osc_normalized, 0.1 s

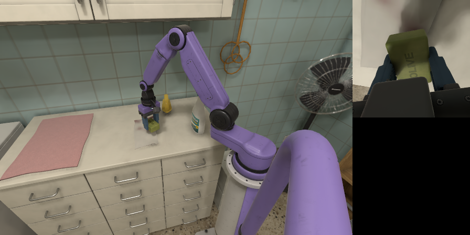R 485 -63 926, -1 0 -100, -32 -95 0, 51. Camera 25 464 1444, 42 -71 -57, -86 -51 0

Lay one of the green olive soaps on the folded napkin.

[0.091, -0.003, -0.071, 0.000, 0.000, 0.000, 0.18]
